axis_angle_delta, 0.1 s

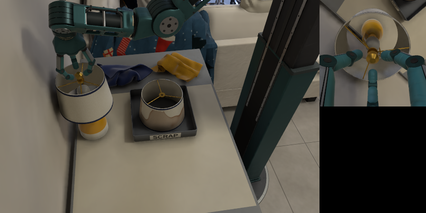R 614 -60 311, 0 1 -100, -13 99 1, 39, tips 0 -30 153, 22 13 152, -24 14 152. Base. Camera 544 673 921, -18 -64 -75, -96 27 0

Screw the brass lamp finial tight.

position: -0.2 0.0 -0.5; rotation: 0.00 0.00 1.00 23.0; gripper: 3.7; thumb: 0.0 0.3 0.0; index: 0.0 0.1 0.0; middle: 0.0 0.0 0.0
base: 0.0 0.0 0.0
